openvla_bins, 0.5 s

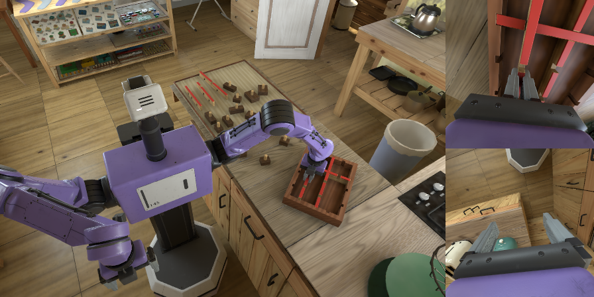R -221 316 694, 0 66 75, 90 -32 28, 94. L 375 130 1215, 0 66 75, 88 36 -31, 11. Base. Camera 1067, 0 -66 -75

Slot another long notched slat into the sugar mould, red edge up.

128 128 128 128 128 128 255 128 129 130 128 128 128 0 128 128 128
